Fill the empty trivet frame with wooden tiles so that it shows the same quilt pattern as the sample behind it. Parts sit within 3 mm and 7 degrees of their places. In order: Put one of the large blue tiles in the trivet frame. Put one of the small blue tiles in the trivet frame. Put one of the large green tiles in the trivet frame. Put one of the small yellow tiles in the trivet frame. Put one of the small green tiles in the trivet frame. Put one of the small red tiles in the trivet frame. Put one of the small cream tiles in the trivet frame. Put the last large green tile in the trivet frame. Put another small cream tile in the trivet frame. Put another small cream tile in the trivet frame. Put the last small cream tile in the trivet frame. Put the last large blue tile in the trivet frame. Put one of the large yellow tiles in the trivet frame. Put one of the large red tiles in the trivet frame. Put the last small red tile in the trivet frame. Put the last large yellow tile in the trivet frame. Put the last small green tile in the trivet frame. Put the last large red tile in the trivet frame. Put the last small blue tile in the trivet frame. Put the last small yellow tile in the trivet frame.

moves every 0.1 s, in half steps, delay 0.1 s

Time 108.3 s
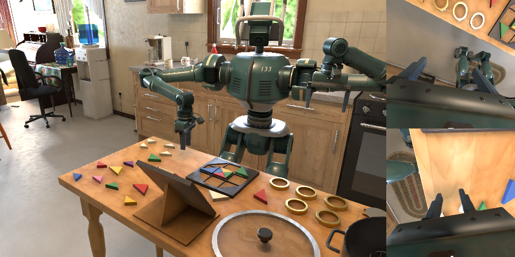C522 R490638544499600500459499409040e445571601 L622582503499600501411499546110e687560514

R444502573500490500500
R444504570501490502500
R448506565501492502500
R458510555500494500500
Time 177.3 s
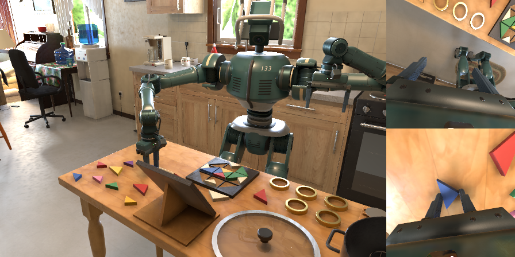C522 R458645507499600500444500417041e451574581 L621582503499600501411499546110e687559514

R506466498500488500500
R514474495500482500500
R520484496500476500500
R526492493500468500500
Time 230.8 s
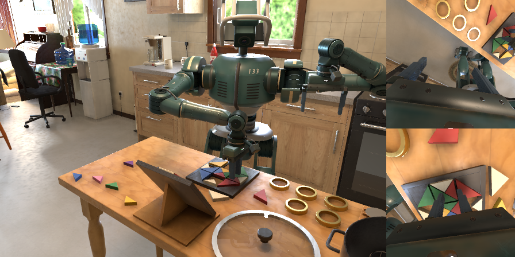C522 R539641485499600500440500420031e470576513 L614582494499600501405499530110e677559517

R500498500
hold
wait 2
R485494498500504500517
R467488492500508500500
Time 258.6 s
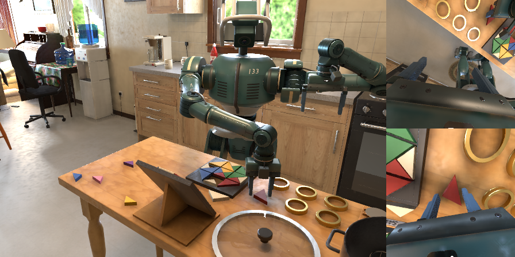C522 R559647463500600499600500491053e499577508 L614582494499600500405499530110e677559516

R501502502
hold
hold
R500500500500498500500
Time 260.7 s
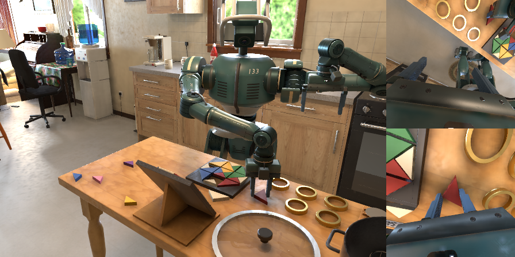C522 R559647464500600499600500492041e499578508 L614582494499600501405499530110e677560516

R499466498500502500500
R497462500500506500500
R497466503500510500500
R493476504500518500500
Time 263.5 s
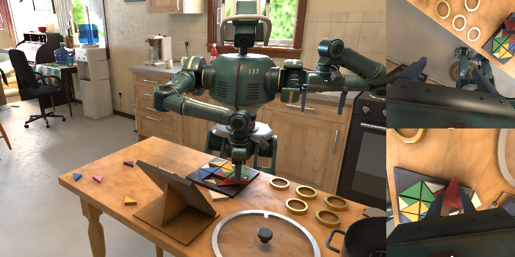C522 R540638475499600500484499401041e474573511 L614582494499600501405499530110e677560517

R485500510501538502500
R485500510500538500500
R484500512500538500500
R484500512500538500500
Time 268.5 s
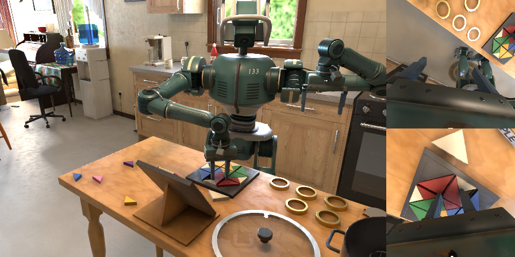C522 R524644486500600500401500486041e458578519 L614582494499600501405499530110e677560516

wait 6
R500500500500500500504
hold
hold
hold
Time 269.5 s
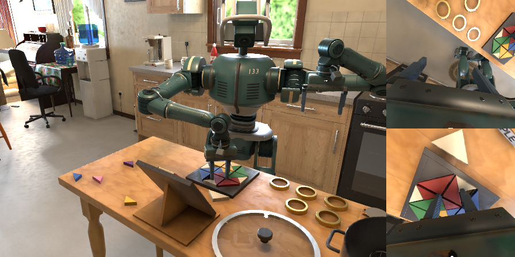C522 R524644486500600500401500486045e458578519 L614582494499600501405499530110e677560516

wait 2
R500498500
R500496500
R500490500
R500486500
R500486500
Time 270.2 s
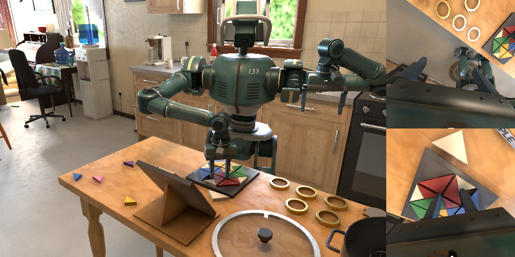C522 R524643486500600500401500485045e458577519 L614582494499600501405499530110e677560516

R500490500
R500494500
hold
hold
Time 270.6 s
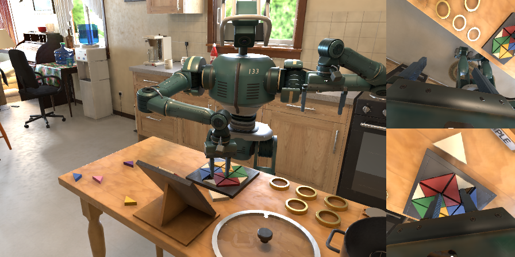C522 R524641486500600500401500486045e458576519 L614582494499600501405499530110e677560516

hold
R490492501500500500495
R474486501500498500500
R454486503500496500500
R439490503500494500500
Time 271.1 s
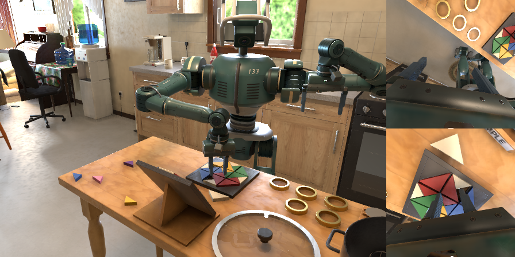C522 R522639486500600500401500485040e456575520 L614582494499600501405499530110e677560516

R423494503500494500500
R412500506500492500500
R409502505501492502500
R409502505501492502500e450488552
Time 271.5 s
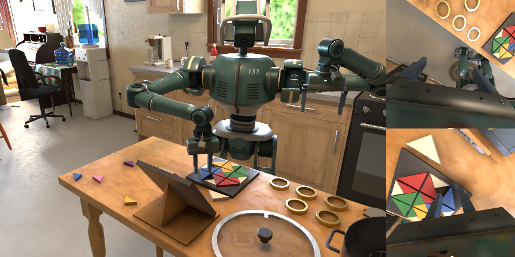C522 R506638487500600500402500480040e444573529 L614582494499600501405499530110e677560517

R412500506500492500500
R412500508500492500500
R413500507500492500500
R412500506500492500500
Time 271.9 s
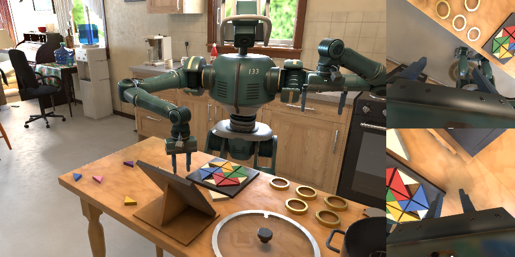C522 R486638489500600500403500474040e434571541 L614582494499600501405499530110e677560517

R412500508501492502500
R410500510501494502500
R409500508500494500500
R409500508500492500500
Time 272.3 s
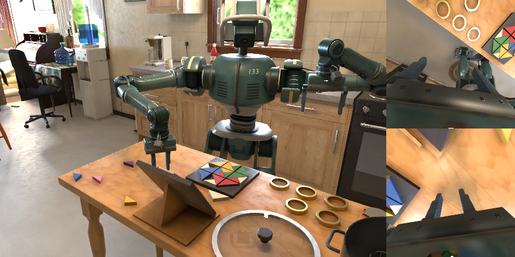C522 R467638491499600501405500469040e427571553 L614582494499600501405499530110e677560516

R409502505500492500500
R412504503500492500500e488492535
R412502506500492500500
R412500508501492502500
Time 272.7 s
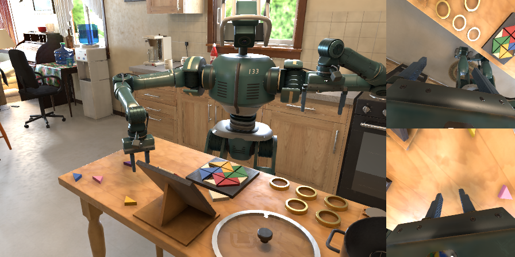C522 R448638492500600501407500463040e424570563 L614582494499600501405499530110e677560516

R410498507500492503500
R412498506498492501500
R410498504500492500500
R409500505500492500500
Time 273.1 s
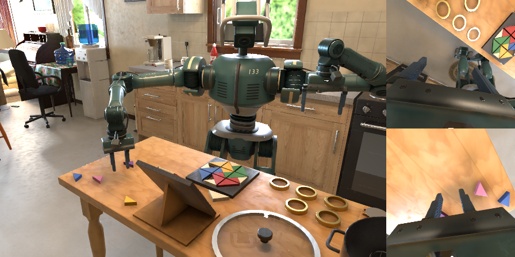C522 R428638494500600500410500457040e422569568 L614582494499600500405499530110e677560516

R410500507500492500500
R413498507500494500500
R412496506500492500500
R410498504500492503500
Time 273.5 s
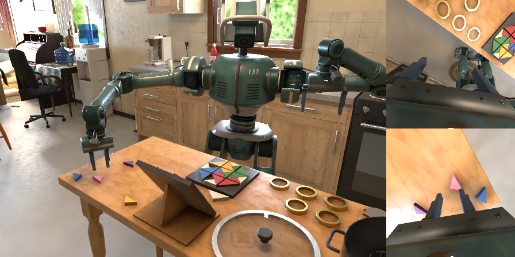C522 R409638495500600501412501453040e422570569 L614582494499600500405499530110e677560516

R419506505500494503500e504498475
R432514504498494501500
R449520502
R466528501500496500500
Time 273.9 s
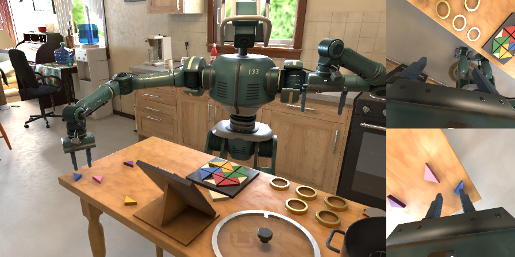C522 R392639496500600500415500448040e423570564 L614582494499600501405499530110e677560516

R483532499501498502500
R496532498
R500524500
R501516502
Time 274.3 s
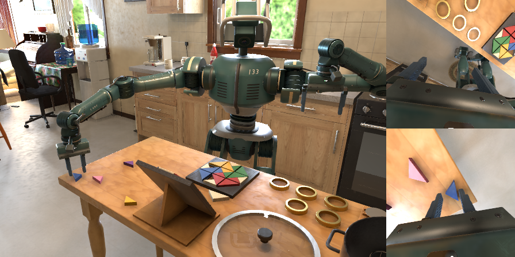C522 R387645496500600501415500447040e425573560 L614582494499600501405499530110e677560516

R501508502
hold
hold
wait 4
R500500500500500500497
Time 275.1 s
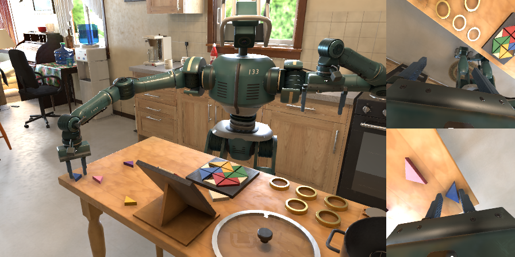C522 R387647497499600501415500447040e425574560 L614582494499600501405499530110e677560516

hold
R500500500500500500497
hold
R500500500500500500497
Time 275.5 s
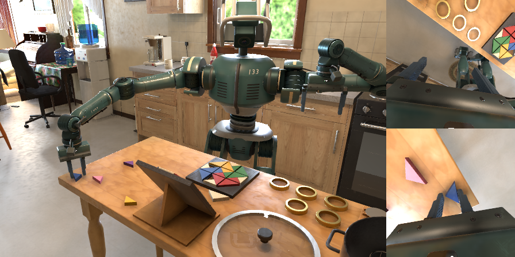C522 R387647497499600501415500447034e425574560 L614582494499600501405499530110e677560516

hold
R500500500500500500497
hold
R500500500500500500497
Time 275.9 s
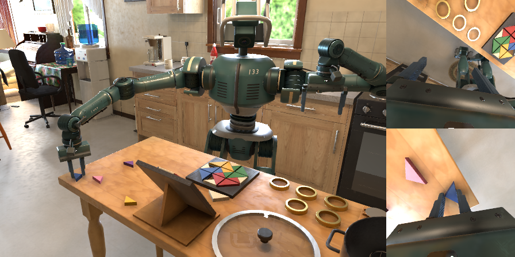C522 R387647497499600501415500447028e425574560 L614582494499600501405499530110e677560516

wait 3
R500480500
R501462502
R511456501500504500500
R524464500500508500500
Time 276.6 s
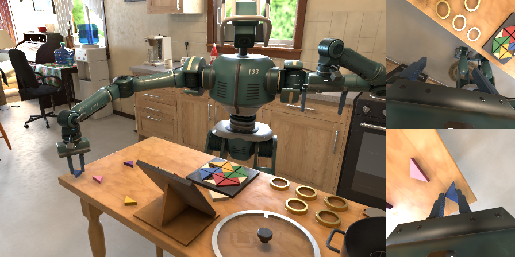C522 R387642497499600501415500447028e424573561 L614582494499600501405499530110e677560516

R544474496500512500500
R560484493500516500500
R576494492500520500500
R585500494500522500500
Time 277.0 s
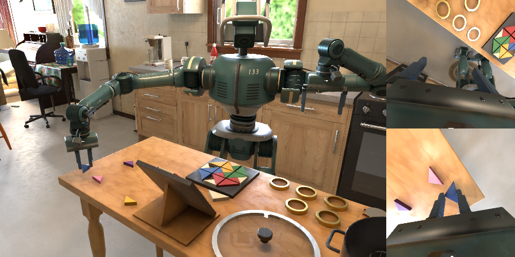C522 R398637496499600501410499456028e423570566 L614582494499600501405499530110e677560516

R591500495500524497500
R591500495500524497500
R593500493500524500500
R594500492500526500500
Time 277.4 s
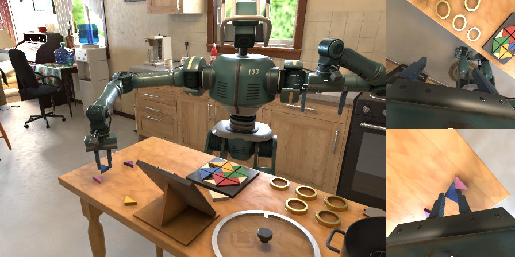C522 R417637494499600501404500472028e422569569 L614582494499600501405499530110e677560516

R593500493502526499500e502494487
R591502495502524499500
R591500495500524500500
R591498495499524498500
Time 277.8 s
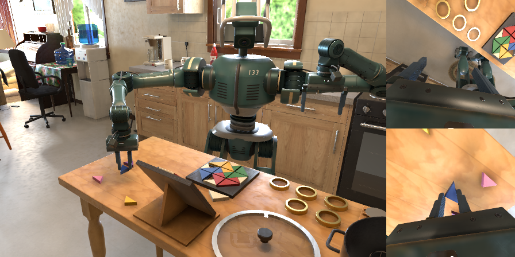C522 R437637493499600501400499490028e423569566 L614582494499600501405499530110e677560516

R591498495499526498500
R591500495502526499500
R591500497502524499500
R591500500500524500500
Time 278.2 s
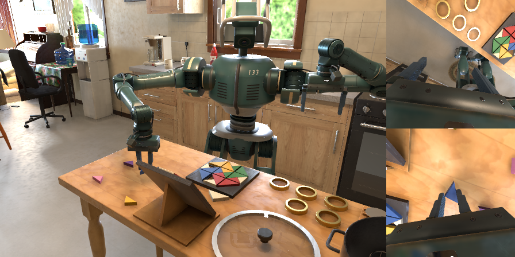C522 R457637492500600501400500509028e425570560 L614582494499600501405499530110e677560516

R591500497500524500500
R593502493500524500500e526500445
R593502493500524500500
R591500495499526498500
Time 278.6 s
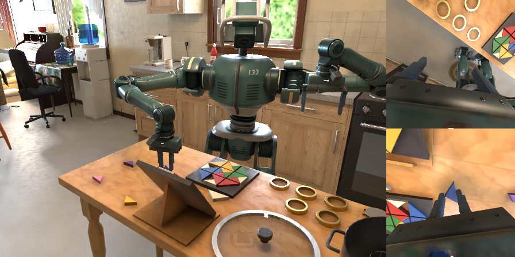C522 R477637491499600501404499527028e429571549 L614582494499600500405499530110e677560516

R588502494500526497500
R590500493502524499500
R590500493500524500500
R591502495500524500500
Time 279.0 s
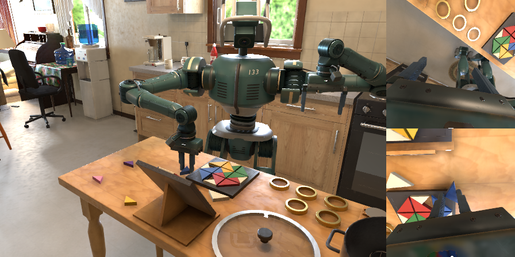C522 R496637490500600501410500544028e437572537 L614582494499600501405499530110e677560516

R581504498500522500500
R571506499499518498500
R551508498499514498500
R533510498500510500500
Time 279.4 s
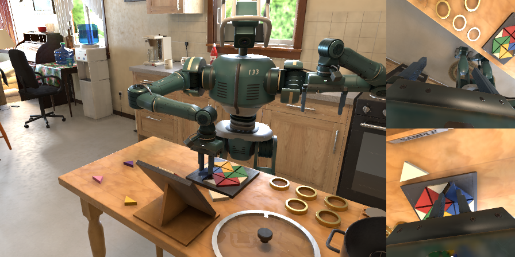C522 R513639489500600501418500557028e448574526 L614582494499600501405499530110e677560516

R516510500
R504510499
R500510500
hold
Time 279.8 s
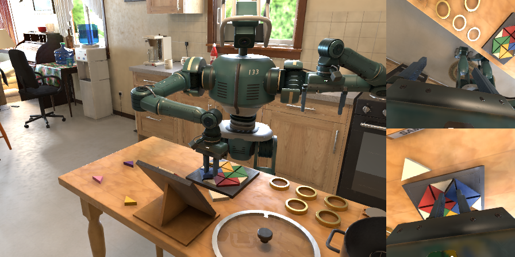C522 R516641489500600501420500560028e451576523 L614582494499600500405499530110e677560516

R500502500
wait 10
R500502500
hold
R499506498
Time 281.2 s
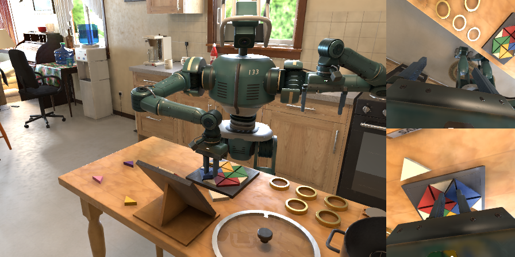C522 R516641489500600501420500560028e451576523 L614582494499600501405499530110e677560516

R500508497
R500510497
R502510499e502498499
R500508500
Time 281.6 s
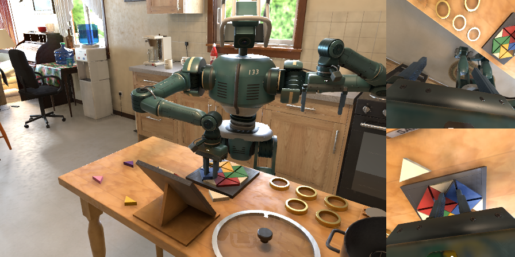C522 R516643488500600501420500560028e451577523 L614582494499600501405499530110e677560516

R500504500
hold
hold
hold
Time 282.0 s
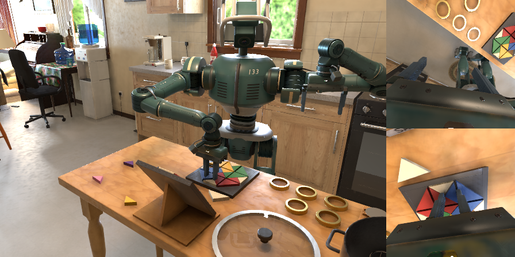C522 R516644488500600501420500560028e452577523 L614582494499600501405499530110e677560516

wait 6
R500500500500500500503
hold
hold
hold
hold
hold
R500498500
R500494500
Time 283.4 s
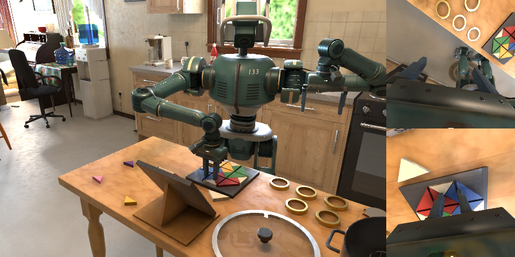C522 R516644488500600501420500560031e452577523 L614582494499600501405499530110e677560516

R500488500
R500486500
R500486500
R500490500
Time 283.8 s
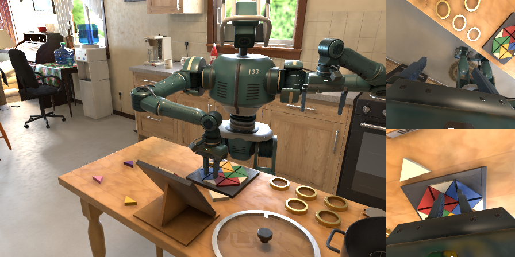C522 R516642488500600501420500560031e451576523 L614582494499600501405499530110e677560516

R500494500
hold
hold
hold
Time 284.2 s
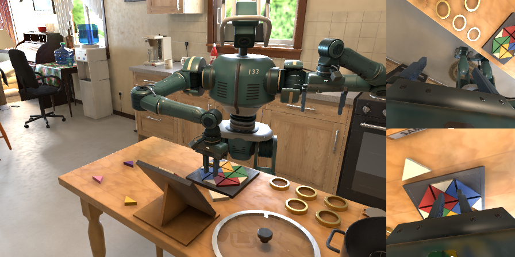C522 R516640488500600501420500560031e451575523 L614582494499600501405499530110e677560516

R487492501500504500509
R471486504500512500500
R454484505500520500500
R443490505500526500500
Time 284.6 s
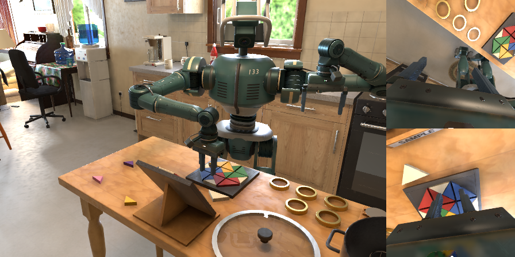C522 R512639489500600501424500565040e449574525 L614582494499600501405499530110e677560516

R432494504500532500500
R425498505500536500500
R422502502500538500500
R426504498500538500500
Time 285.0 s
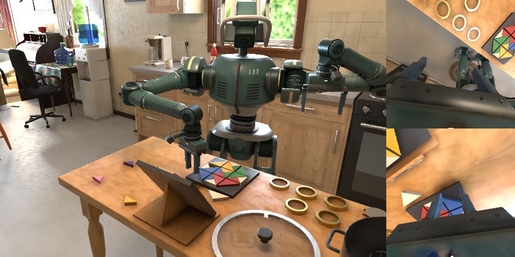C522 R497637490501600500442500581040e440573534 L614582494499600501405499530110e677560516

R428502494500538500500
R432500493500538500500
R435500490501538502500e480490528
R437498489501538502500
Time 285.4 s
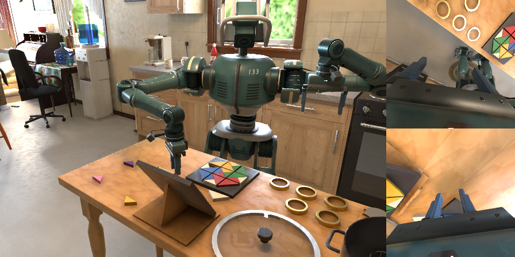C522 R482638489501600500468500595040e433573543 L614582494499600501405499530110e677560516

R439498485500538500500
R443500483500538500500
R449502481500538500500
R451500477500538500500
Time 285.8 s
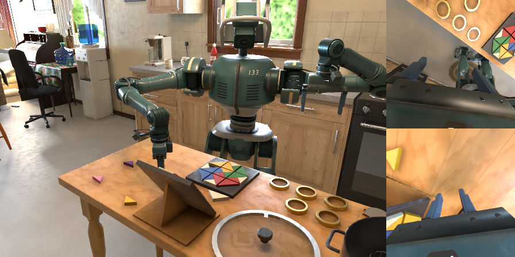C522 R469638486501600500496500600040e430572548 L614582494499600500405499530110e677560516

R454500474500538500500
R457500472500538500500
R458500467498538501500
R460500466498538501500
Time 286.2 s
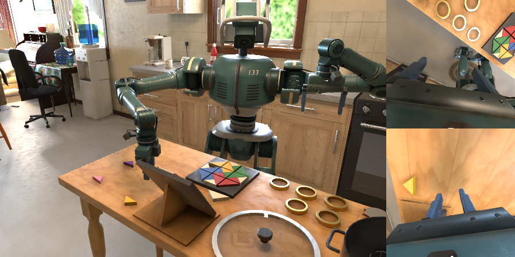C522 R460638481501600500525500597040e430573548 L614582494499600500405499530110e677560516

R464502465500538500500
R469502461500538500500
R473500457500538500500
R476498454498536501500
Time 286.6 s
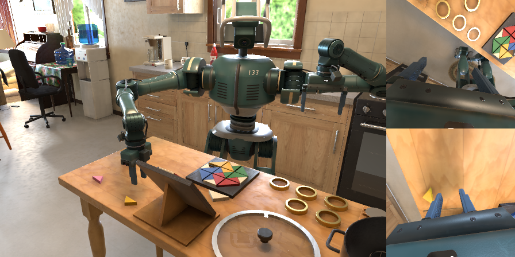C522 R452638473501600500551499586040e432573545 L614582494499600500405499530110e677560516

R478500450498526501500
R481500448500512500500
R486506451
R490512458
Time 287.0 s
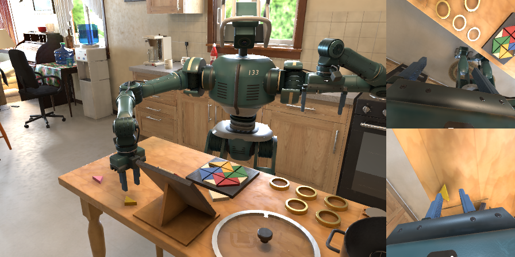C522 R448638462502600500564499577040e438574536 L614582494499600500405499530110e677560516

R494520468
R494526478498500501500
R498530489
R499528496
